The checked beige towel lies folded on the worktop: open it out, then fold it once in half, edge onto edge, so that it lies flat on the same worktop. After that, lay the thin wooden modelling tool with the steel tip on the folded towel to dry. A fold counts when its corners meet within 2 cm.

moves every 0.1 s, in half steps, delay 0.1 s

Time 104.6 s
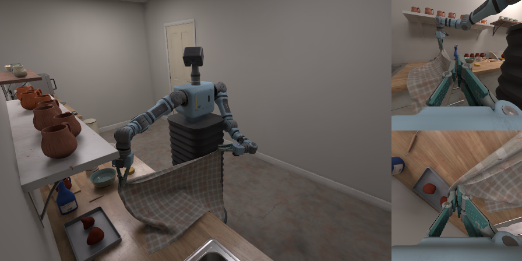C523 R410646450482598492598518500002e421599514 L533653534407482468467500594002e557642601

R494508508507488505500 L497510507
hold
hold
hold
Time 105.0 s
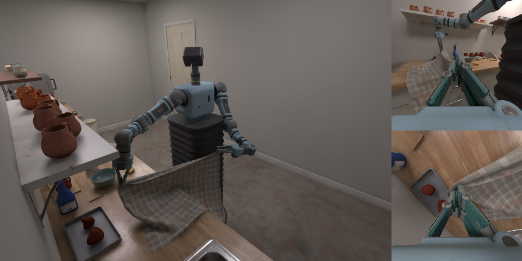C523 R408649452480598496597520511002e421600514 L532656535407481468468500595002e557642601

hold
hold
hold
R500500500
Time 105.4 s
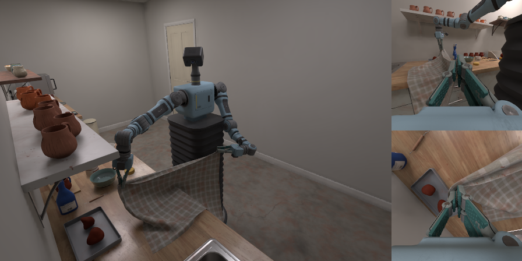C523 R409649452480598496597520511002e422600514 L532656535407481468468500595002e557642601

hold
hold
hold
hold
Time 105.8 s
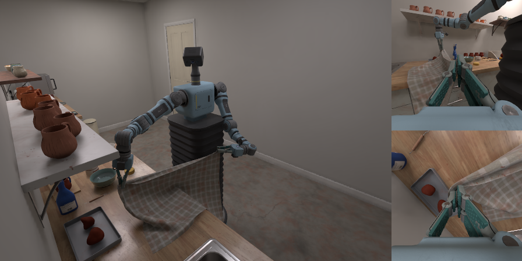C523 R409649452480598496597520511002e422600514 L532656535407481468468500595002e557642601

hold
hold
R504492495496506498500 L503492497
R507484490493514497500 L508482492
R512474483487524494500 L513472486499498497500
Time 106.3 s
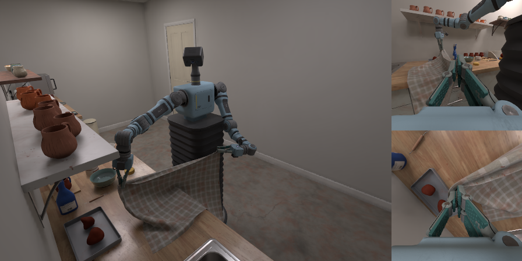C523 R409648451480598496598520509002e422600513 L532655535407481468468500595002e557642601

R516466479484532493500 L515464480500498496500
R519456471480540491500 L518454473502498495500
R524450467476548489500 L523446469502496495500
R529444460471558487500 L527436464502494495500
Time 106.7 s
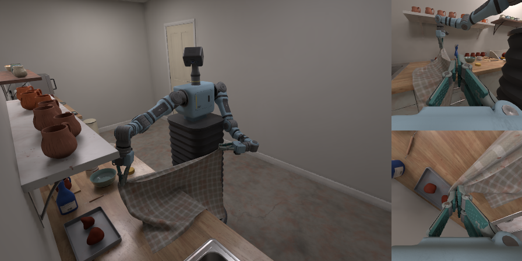C523 R412642447484598489598515486002e423599512 L535648531407485467467500594002e558640599

R531438455467564485500 L530432461501494492500
R534434454467570476500 L531428459501494492500
R534434452468574468500 L534430458503490493500
R532436453470576460500 L534432458502486495500
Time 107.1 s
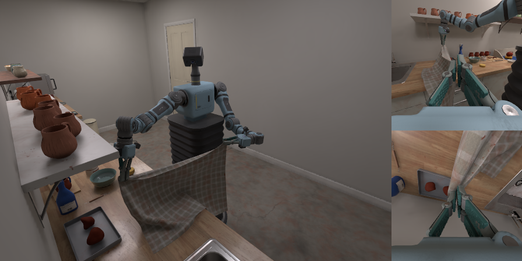C523 R418630439487596475583497444002e428596509 L540634523407491464464500593002e562635594

R532438453471576452500 L533436460502484495500
R531438455471576448500 L533436460502484495500
R531440455470576445500 L533438460502482495500
R531440455472576444500 L533438460502480495500
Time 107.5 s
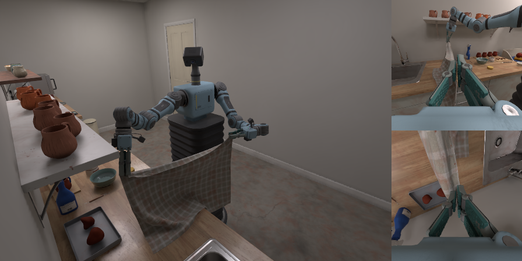C523 R424617429500592460536463414002e433591506 L547621514411496455455500589002e566629590

R528442456477570439500 L533440460502478495500
R528442456481566435500 L533438460502478496500
R529442454481564430500 L533438460503476499500
R531442455481564428500 L533440460503474499500
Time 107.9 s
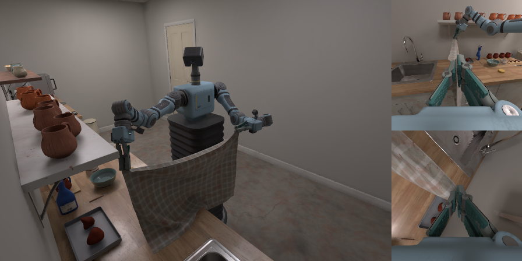C523 R430605420512582443472448419002e434587505 L554608506418501443443500582002e569623587

R530446457482560431500 L530442461501474498500
R530448457484552434500 L531444459501474498500
R530450457482542442500 L531448459501474498500
R530454457480532452500 L532452462500476500500
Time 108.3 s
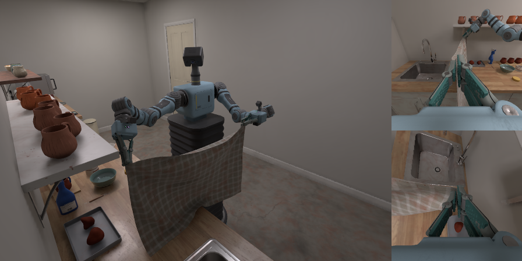C523 R437594412521566428422467447002e436586504 L560596498428503431431500572002e571617584

R532458457478524460500 L532454462500476500500
R532462457479520464500 L530458461500474500500
R532464457478518466500 L530460461498474499500
R530468461476516474500 L530464463498474499500
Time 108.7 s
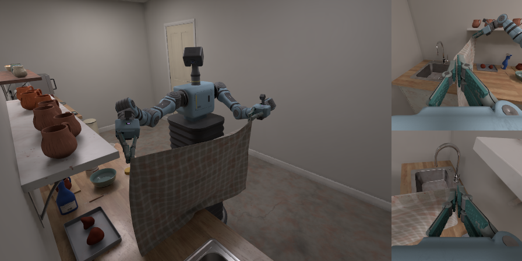C523 R443586403524549416406488467002e439587503 L566586489440504420420500560002e572610582

R530468463475514482500 L528464462500474500500
R529472465472512494500 L526468466500474500500
R529474465471510502500 L525470467500476500500
R528478471473510506500 L521476472500478500500
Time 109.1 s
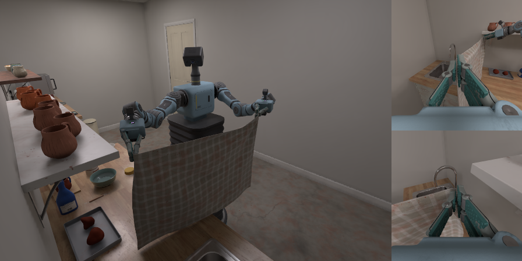C523 R449579395521531407403497477002e443589502 L572579482454503411411500546002e572605579

R525482474478508505500 L518478475500480500500
R519486478481508504500 L516484479500482500500
R516490483483506503500 L512488483500486500500
R511492490488504503500 L508492488500490500500
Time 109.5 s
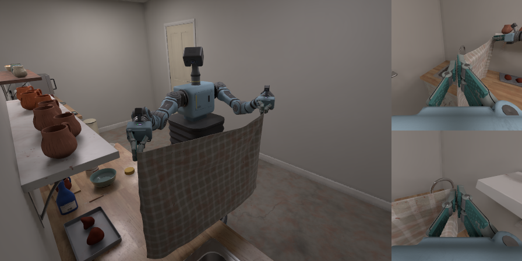C523 R454575389514516402402490484002e449590500 L576574476466503406406500534002e570601577

R508494492492504503500 L506496492500492500500
R503496497495502502500 L504498495
hold
hold
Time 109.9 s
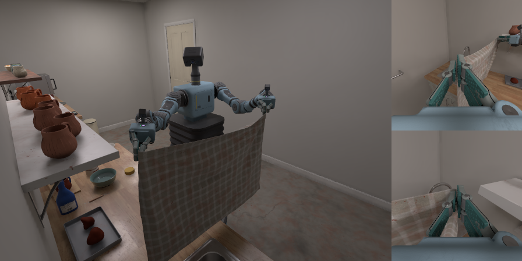C523 R456574387512510401402488487002e451590500 L577573474471503404404500529002e569599577

hold
hold
hold
hold
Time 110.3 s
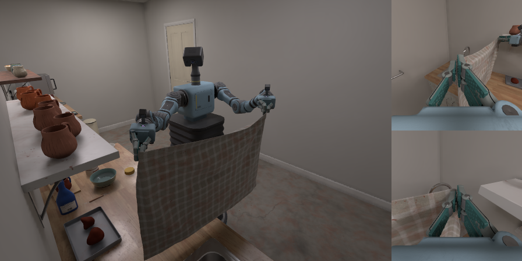C523 R456574387512510401402487487002e451591500 L577573474471503404404500529002e569599577

hold
hold
hold
hold
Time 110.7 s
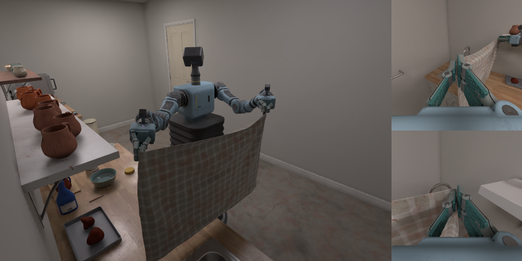C523 R456574387512510401402487487002e451591500 L577573474471503404404500529002e569599577

hold
hold
hold
hold
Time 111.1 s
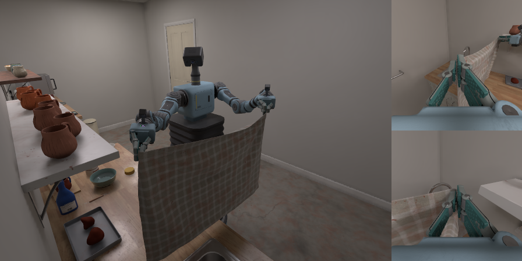C523 R456574387512510401402487487002e451591500 L577573474471503404404500529002e569599577

hold
hold
hold
hold
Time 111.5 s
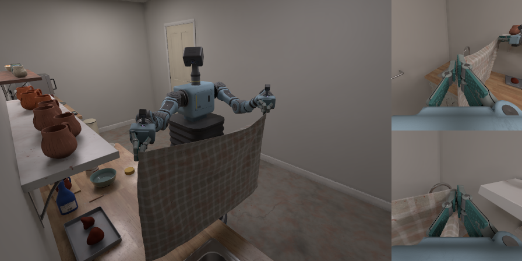C523 R456574387512510401402487487002e451591500 L577573474471503404404500529002e569599577

hold
hold
hold
hold
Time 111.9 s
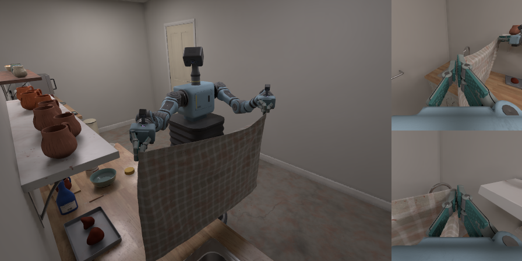C523 R456574387512510401402487487002e451591500 L577573474471503404404500529002e569599577

hold
hold
hold
hold
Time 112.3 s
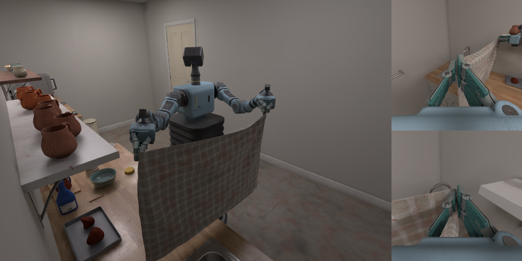C523 R456574387512510401402487487002e451591500 L577573474471503404404500529002e569599577

hold
hold
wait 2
R500500500 L499500502
R500502500 L499502502
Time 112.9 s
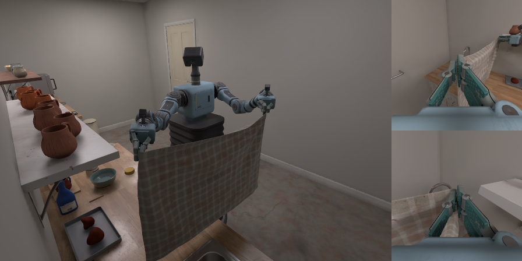C523 R456574387512510401402487487002e451591500 L577573474471503404404500529002e569599577

R500504500 L499506502
R499506502501500498500 L500508500
R497506501 L500510500
R498508499503500499500 L500510500500502500500
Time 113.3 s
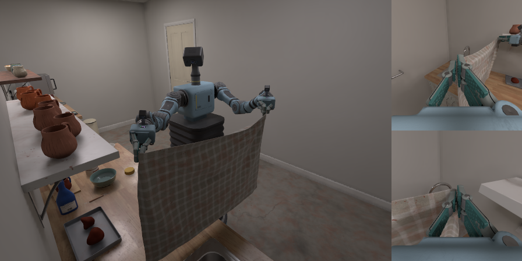C523 R456575387512510401402488487002e451591500 L577574474471503404404500529002e569600577

R498510499503500499500 L499512502
R500512500503500499500 L499512502500502500500
R499512502503500497500 L497514503500504500500
R497512503506498496500 L497514503502506501500
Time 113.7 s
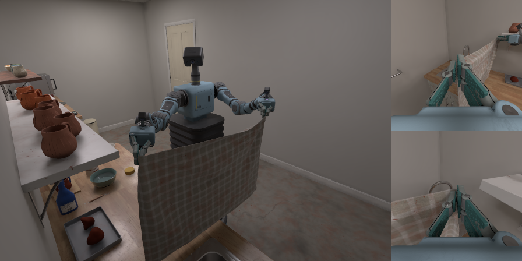C523 R455578387513512401402489486002e451591500 L577577474470503405405500530002e569601577

R490512509509498495500 L492514508504506500500
R482510516512496492500 L488512512505508498500
R477508523515496491500 L484510517506510496500
R473508527515496491500 L480510520505510498500
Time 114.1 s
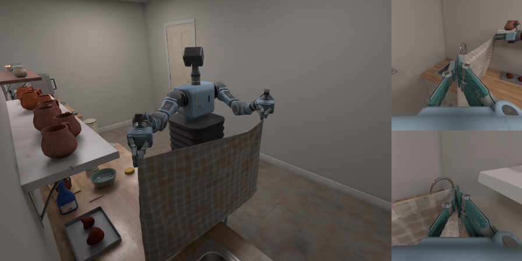C523 R453580389515518403402495484002e448592501 L575580475465506406406500535002e569602577

R473510527515498496500 L480510520505510498500
R475512526517500501500 L482512516505512498500
R476512524517500505500 L485514515505512498500
R477512523516500509500 L487514514505512498500
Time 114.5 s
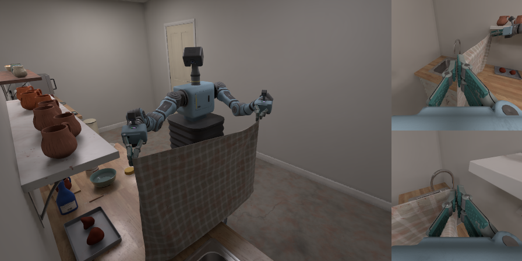C523 R447582394516528405402498482002e442593502 L571582479458510410409500542002e569604578

R478514525516502509500 L485514515505512498500
R476514524517502512500 L485514515503512497500
R476516524518500514500 L484516517503512499500
R476516524518498519500 L485518515501512498500
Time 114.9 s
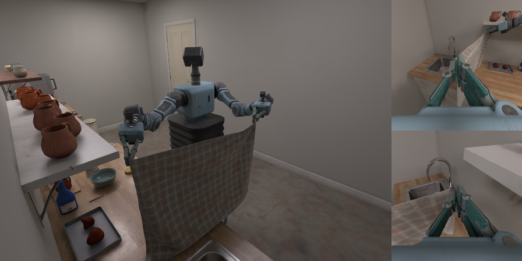C523 R443586398513540409402492482002e439592503 L568585482452513413413500549002e570605578

R478518525520498520500 L485518515500512500500
R477522527521498522500 L485522515500512500500
R476526529520490529500 L485524515500512500500
R473532532522480540500 L483526514500514500500
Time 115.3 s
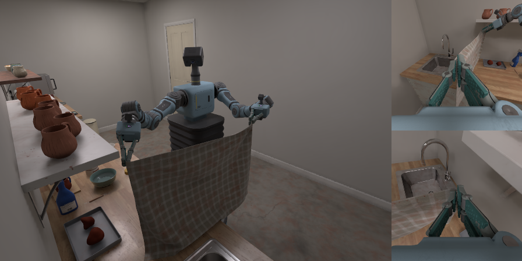C523 R438590404509553415404481478002e438591503 L564590485445513417417500555002e569607579

R468538534524468550500 L483526514500516500500
R464546537527460558500 L483530514502516501500
R462552540527454562500 L481534513502516501500
R463558545528450565500 L479538513501516498500
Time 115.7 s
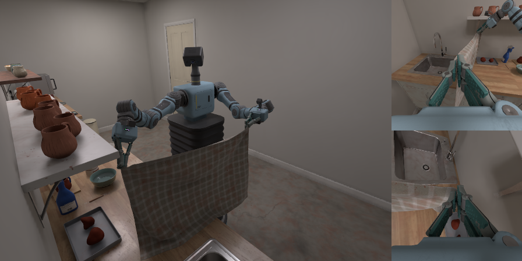C523 R431598410505568427424455452002e436589504 L561595487437513424423500564002e569609580

R459562548533444565500 L478538514501516498500
R456564550537434565500 L477538516500516500500
R456568555539428561500 L475542517500516500500
R456572559540426562500 L472544518500516500500
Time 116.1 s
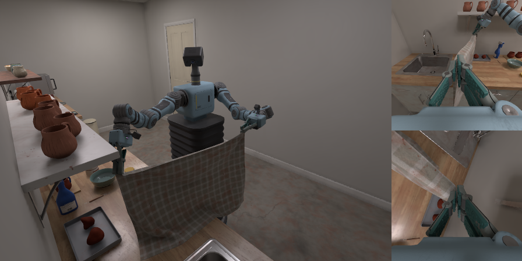C523 R423611420499583445476446419002e435589505 L556604490429513431430500572002e569611580

R457574562540428557500 L472544518500516500500
R457576562543430552500 L474544519500514500500
R456578564545434542500 L474544519501514498500
R458578565544438535500 L474542519501514498500
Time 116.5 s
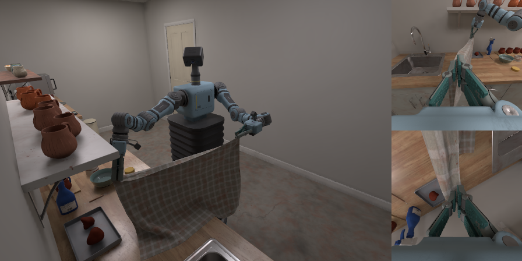C523 R414626431487593466536473411002e431593506 L550613493422513438438500578002e567614581

R460578565543440530500 L475542517503514499500
R462578566544440528500 L475540517502514501500
R465576563542442523500 L477538518500514500500
R467572560539442515500 L479538517501512498500
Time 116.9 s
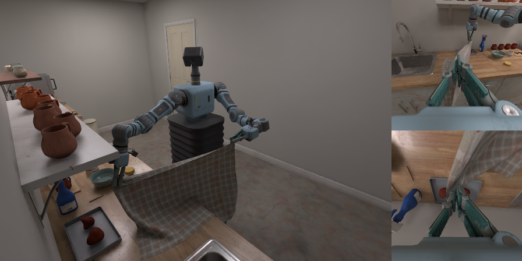C523 R406642444477596487573508432002e427598509 L545621497417513446446500584002e566616581

R470566557535446509500 L484534517501510498500
R474556550531452505500 L486530516501508498500
R479550543526458505500 L489526515501506498500
R481544538524464504500 L491522511501506498500
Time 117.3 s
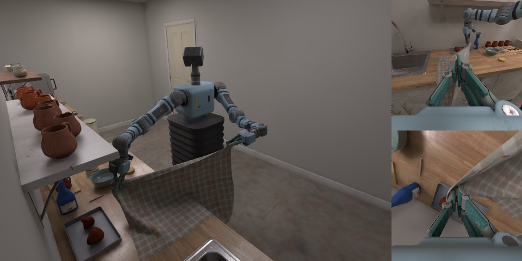C523 R401655454473596501591526466002e422602514 L541629500413513452451500587002e565617582

R486536531520470504500 L494518508
R489530526516472503500 L497514507501504498500
R491524520512478503500 L499512506
R492518514510484502500 L501508507
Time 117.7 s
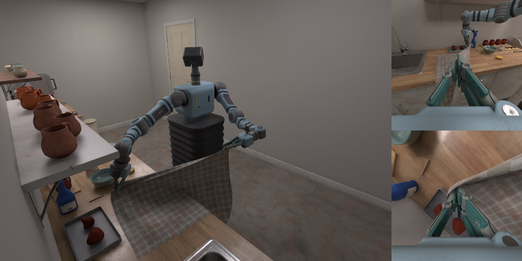C523 R398662460470595508595531489002e420604516 L539632501412514455454500589002e564618582

R494510508
L505500502500500500500
hold
hold
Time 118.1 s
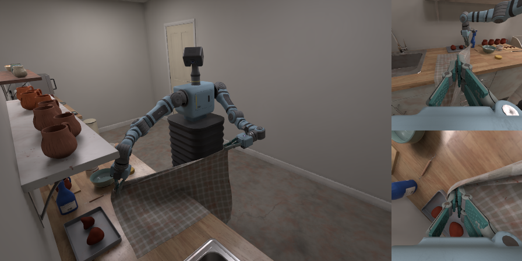C523 R398664462469595510595531495002e420605516 L538633502412513455455500589002e564618582

hold
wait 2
R499500502499500497500 L505504504498500499500
R498500505499502493500 L502510510498502499500
R498500510499504487500 L501520518499502502500
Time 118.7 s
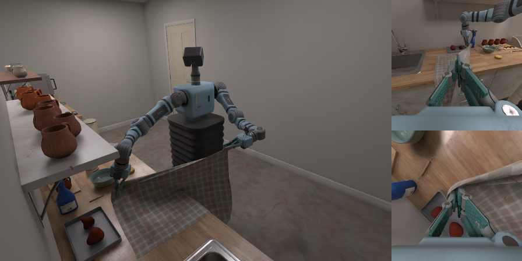C523 R398664462471595510595530495002e420605516 L538634502411513455455500589002e564618582

R498500514500508480500 L498524525498504504500
R499500517499510478500 L495528526498504505500
R500498515499510478500 L492530527498504505500
R502498516500510476500 L492532527498504505500
